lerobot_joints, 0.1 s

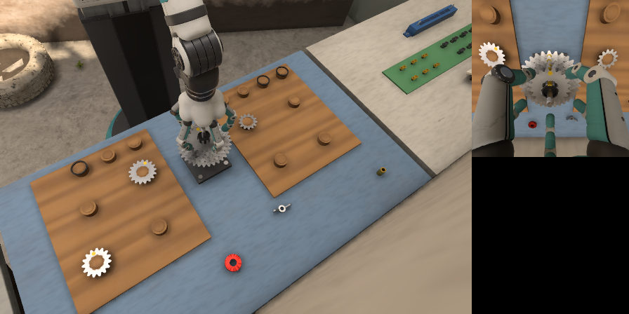R joints -13 35 110 0 35 -36, 546 110 151, 0 0 -100, 65 76 0, 88, tips 0 -51 146, 50 -16 147, 31 42 146, -31 43 147, -50 -16 146. Torso joints 805. Base. Camera 942 21 770, -43 20 -88, 33 94 5
{"j1.pos": -12.7, "j2.pos": 34.7, "j3.pos": 110.3, "j4.pos": -0.1, "j5.pos": 35.1, "j6.pos": -36.5, "grip.pos": 56, "thumb_x.pos": 0.0, "thumb_y.pos": -51.4, "thumb_z.pos": 146.5, "index_x.pos": 49.5, "index_y.pos": -16.1, "index_z.pos": 146.8, "middle_x.pos": 30.7, "middle_y.pos": 41.9, "middle_z.pos": 146.2, "ring_x.pos": -31.1, "ring_y.pos": 42.6, "ring_z.pos": 146.8, "little_x.pos": -50.0, "little_y.pos": -16.5, "little_z.pos": 146.4, "t1.pos": 805.0, "forward.pos": 0.0, "left.pos": 0.0, "turn_left.pos": 0.0}

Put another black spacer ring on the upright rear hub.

{"j1.pos": -14.4, "j2.pos": 29.9, "j3.pos": 111.8, "j4.pos": -0.1, "j5.pos": 38.5, "j6.pos": -34.7, "grip.pos": 51, "thumb_x.pos": 0.0, "thumb_y.pos": -46.7, "thumb_z.pos": 146.5, "index_x.pos": 44.8, "index_y.pos": -14.2, "index_z.pos": 146.8, "middle_x.pos": 27.8, "middle_y.pos": 38.2, "middle_z.pos": 146.1, "ring_x.pos": -28.2, "ring_y.pos": 38.6, "ring_z.pos": 146.8, "little_x.pos": -45.2, "little_y.pos": -14.5, "little_z.pos": 146.4, "t1.pos": 804.9, "forward.pos": -0.1, "left.pos": 0.0, "turn_left.pos": 0.0}
